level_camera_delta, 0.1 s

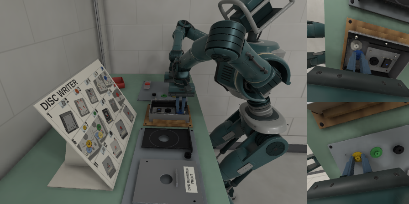R 110 433 966, -1 100 -1, -100 -1 8, 22. L 117 418 760, 0 100 0, -100 0 7, 12. Base. Camera 448, -1 45 89, 100 1 0

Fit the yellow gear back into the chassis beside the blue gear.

R500502500500500500501 L500503500501500499494 B500500500
